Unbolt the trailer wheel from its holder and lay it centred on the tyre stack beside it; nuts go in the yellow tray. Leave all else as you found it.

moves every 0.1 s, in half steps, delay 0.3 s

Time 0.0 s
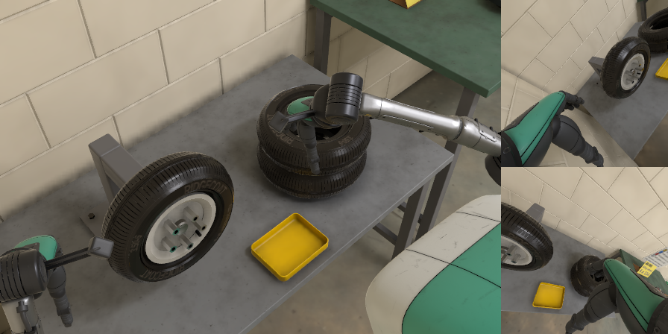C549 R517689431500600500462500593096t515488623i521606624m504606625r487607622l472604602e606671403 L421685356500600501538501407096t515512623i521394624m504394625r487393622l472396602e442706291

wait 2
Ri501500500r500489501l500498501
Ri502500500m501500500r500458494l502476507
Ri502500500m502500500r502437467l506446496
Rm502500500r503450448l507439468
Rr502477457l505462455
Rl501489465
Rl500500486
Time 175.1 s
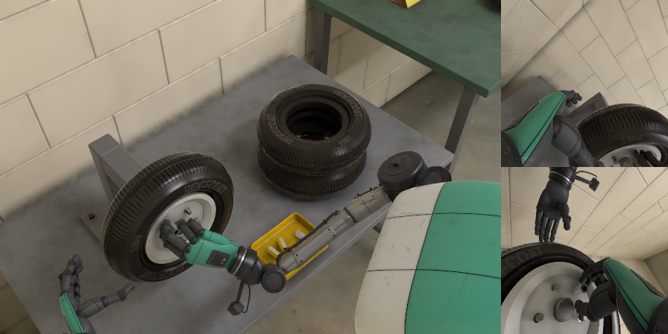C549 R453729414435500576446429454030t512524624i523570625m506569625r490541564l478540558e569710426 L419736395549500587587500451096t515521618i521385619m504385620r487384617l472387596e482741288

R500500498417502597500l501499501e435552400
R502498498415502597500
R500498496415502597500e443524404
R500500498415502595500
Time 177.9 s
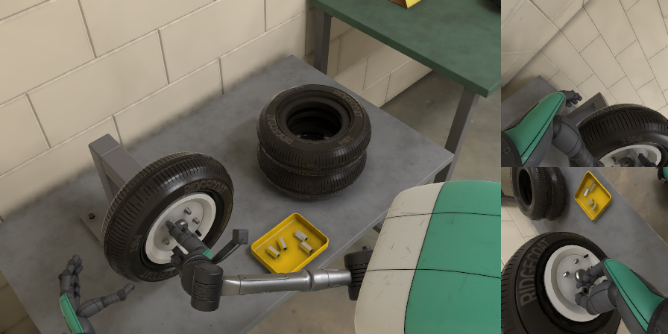C549 R452729414434500575539585535009t516533624i524556626m506559626r491540563l480539557e548734388 L418736395549500587587500451096t515521618i521385619m504385620r487384617l472387596e482741288

R502502500583502405500e484482507
R502502500583500405500t499514495r500501497l500501498e510510500
R502502500583500405500e534534497
R502502500583500405500e550542510
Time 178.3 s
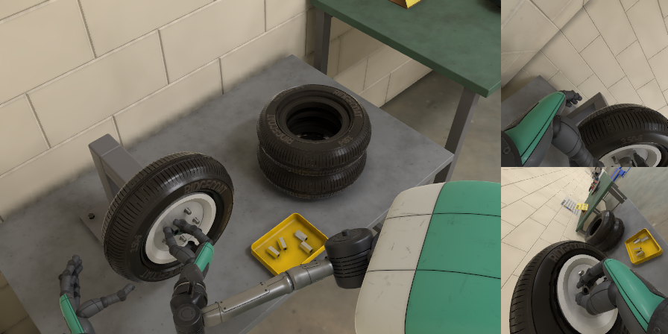C549 R452729414434500575575513565009t516534624i524556626m506559625r490540560l479539554e540725391 L418736395549500587587499451096t515521618i521385619m504385620r487384617l472387596e482741288

R502502500585502405500t499514495r500501499l500501499
R504502500585500405500
R504502502585500405500
R504502502583500405500r500501499l500501499e561462596
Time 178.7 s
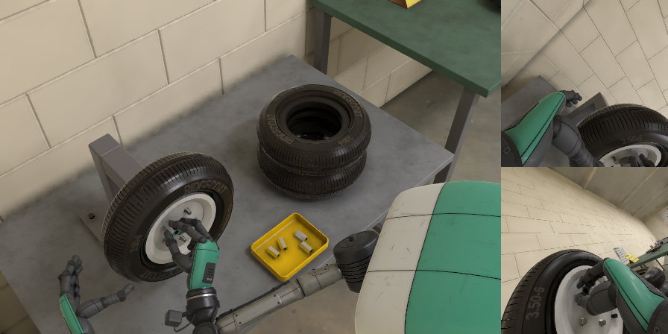C549 R452729413434501575555432549009t516533624i524555626m505558625r490541557l479540552e545729392 L418736394549500587587499451096t515521618i521385619m504385620r487384617l472387596e482741288

R504502502583500405500
R504502502583498405500e561432594
R506502502585498405500
R506500502585498405500e554416574
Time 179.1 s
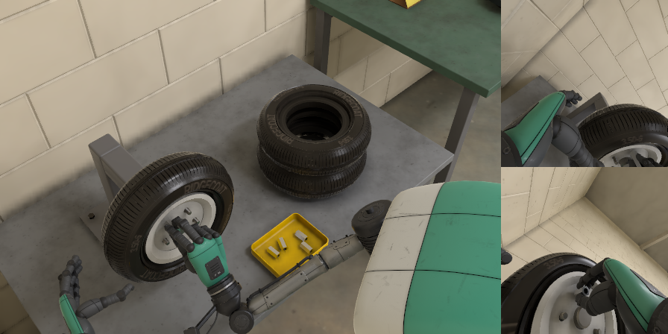C549 R452729413435501576495400497009t516533624i524555626m505558625r490542556l478541551e556726408 L418736395549500587587499451096t515521618i521385619m504385620r487384617l472387596e482741288

R506500502583500403500
R506500500577500409500t498511497i499494498m500495498e528410547
R506498500552498440500t499504499i500498499m500498499
R504498500523498473500t500499500i500501500m500501500
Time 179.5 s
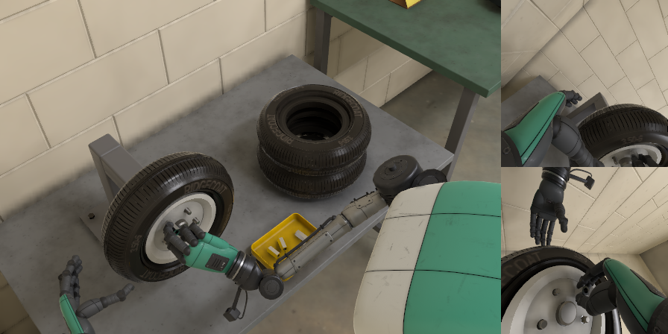C549 R452730413435500576439441447009t516534624i524556626m506559625r490542556l478542551e567712425 L418736395549500587587499451096t515521618i521385619m504385620r487384617l472387596e482741288

R502498500506498490500t500498500
R502498500498500500500t500498500i499501500m500501500
R502498500469500535500t500498500i499502500m500502500
R500500500438500570500t500495500i500506499m500505499r500499501l500499501e491574468
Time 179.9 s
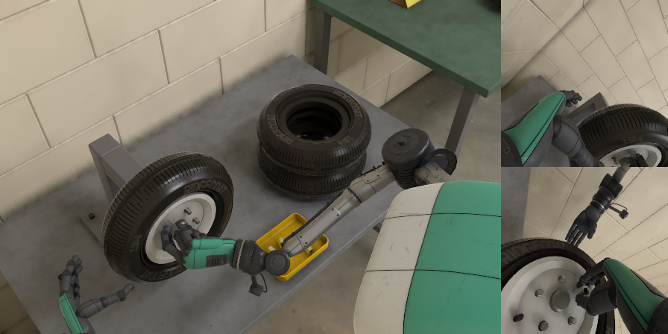C549 R452730413435499576425484436012t516532624i524558626m506561626r490542556l478542551e570699431 L418736395549500587587499451096t515521618i521385619m504385620r487384617l472387596e482741288

R502502500421500591500t500492500i500512498m500508499r500497503
R500498498417500597500t499495500i500512498m501507499r500499506l500499504e456586437
R500500496415500599500i500507499m501504500r500499505l501499503
R500498498417500599500i500500501m500501500l501499506e437572414
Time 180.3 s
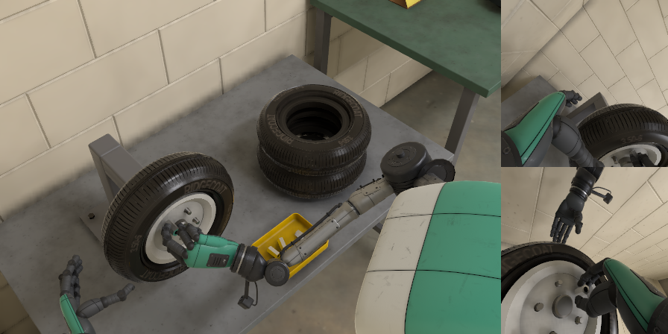C549 R453730414435501576436447445020t516529624i524562626m506564625r490542557l478541551e570706428 L418736395549500587587500451096t515521618i521385619m504385620r487384617l472387596e482741288

R502500498417502597500r500500502l500500503
R502498498417502597500m500499500r500500502l500500503e435550402
R502500498415502597500r500500502l500500502
R500498498415502597500i500499500r500500502l501499502e443524406
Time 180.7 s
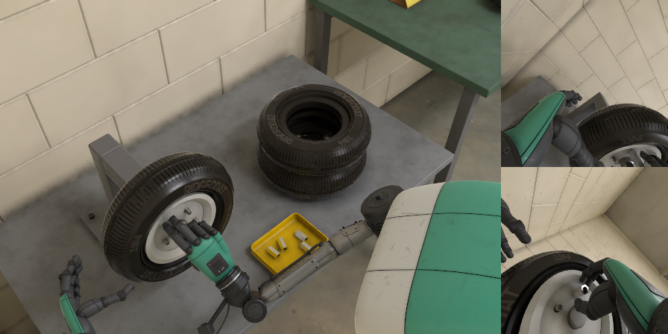C549 R452730414434500575491401493031t515525624i524571625m506570625r490540562l479540556e561722414 L418736395549500587587499451096t515521618i521385619m504385620r487384617l472387596e482741288

R500500498415502595500r500500502
R500500498415502595500e456496439
R502502500415502595500e457476477
R500498500415502595500e464462509
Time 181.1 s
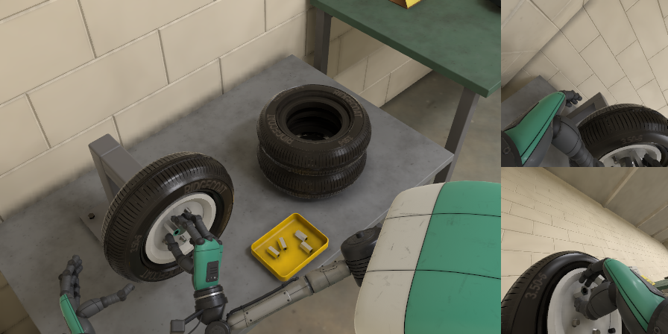C549 R452729414434500575553428546029t515525624i524569626m506569625r490540565l479539559e549731395 L418736395549500587587500451096t515521618i521385619m504385620r487384617l472387596e482741288

R500498498415500595500e481468523
R500498498415500593500
R502500498415500593500e526528495
R500500500415500593500t500502500i500497500m500498500
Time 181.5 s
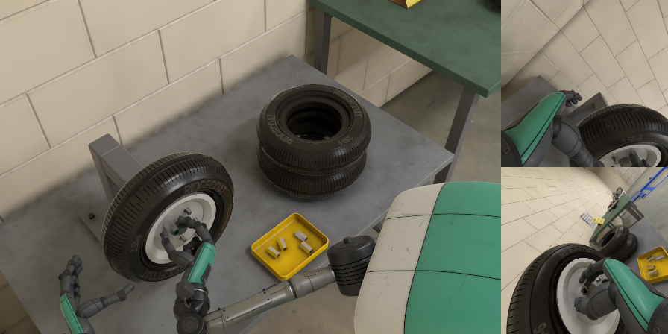C549 R452730414434499575575510565029t515525624i524569626m506569625r490540566l479539559e541727389 L418736395549500587587500451096t515521618i521385619m504385620r487384617l472387596e482741288

R500498500417500595500t500505500i500494500m500496500e548548484
R500498502417500595500m500496500
R502498502417500593500t500504500i500494500m500496500e565552478
R502498502423500587500t500504500i500494500m500496500e565550460
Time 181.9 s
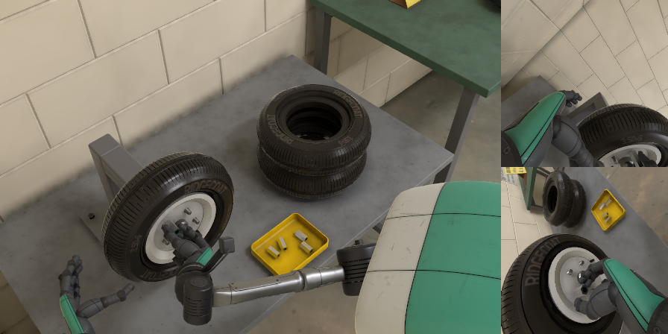C549 R452730413434500576542584536027t515526624i524567626m506568625r490540566l479539559e545731389 L418736395549500587587500451096t515521618i521385619m504385620r487384617l472387596e482741288

R502498500452500558500t500504500i500494500m500496500
Rt500504500i500498499m500496500
R500500498498500504500t500499500m500496500
Rt500502500i499496499m500499500
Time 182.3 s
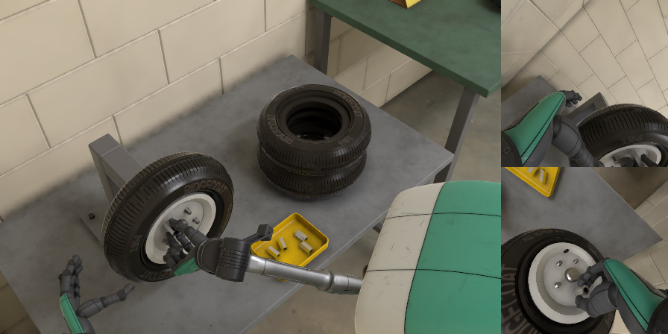C549 R453729414435501576481597482015t515531624i524560626m506563625r490540566l479539559e557741384 L418736395549500587587500451096t515521618i521385619m504385620r487384617l472387596e482741288

R500500500t501508498i499493499m500498499r500500499l500500499
R500498500508498494500t501512496i499493498m500498498r500500497l500500497
R500500500535498463500t501511497m500497498l501500497
R498500498564500428500i498492498m500496498r500500497
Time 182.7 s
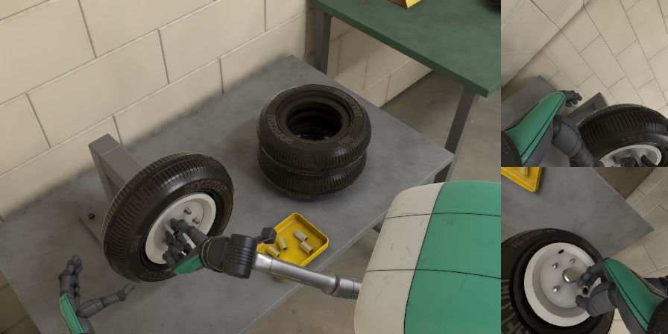C549 R453730414435501576476595479013t515531625i524559626m506560625r490540566l479539559e560743381 L418736395549500587587499451096t515521618i521385619m504385620r487384617l472387596e482741288

R498500498579500409500t501511497r500500497l501501497e435450532
R500500498583500405500t501513496i498491498m500496499e437444540
R500500498583500405500t500514496i498490497r500500497l500500498e443442536
R500500500583502405500t500515495m500495498r499500497l500500498e449444526
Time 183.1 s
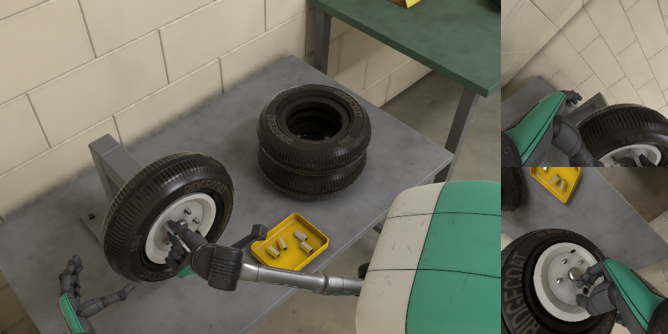C549 R452729414434500575509599508011t515533624i525559626m506559624r491540562l480539556e555740383 L419736395549500587587500451096t515521618i521385619m504385620r487384617l472387596e482741288

R500500500583502405500l500500498
R502500500583502405500r500501498e468462513
R502500500583500405500l500501499e486480508
R502500502583500405500e510510500
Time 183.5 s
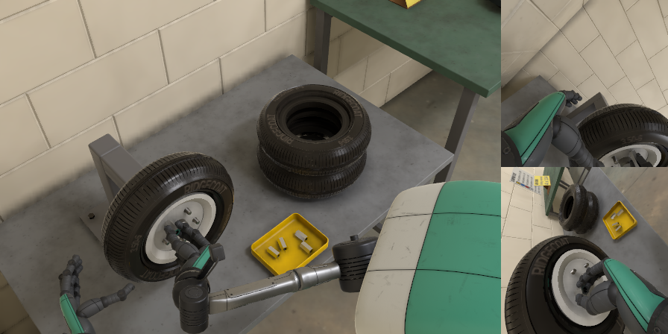C549 R452729413434500575563554555010t516533624i525558626m506559625r490540559l479540553e543728390 L418736395549500587587500451096t515521618i521385619m504385620r487384617l472387596e482741288

R502500500581500407500r499501499l500501499e534534497
R502500500583500407500e548542510
R502500500583500407500
R502500500583500407500r500502499l500501499
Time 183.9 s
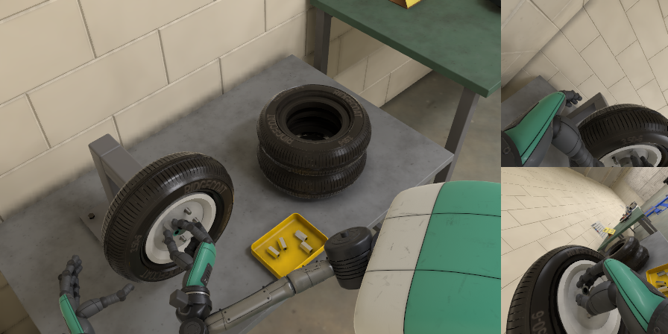C549 R452729413434500575572469563010t515533624i525558626m507559625r491541557l479541552e541725392 L418736395549500587587499451096t515521618i521385619m504385620r487384617l472387596e482741288

R502500500583500407500
R502500500583498405500e559460596
R502500500583498405500
R502500500583498405500e561432594
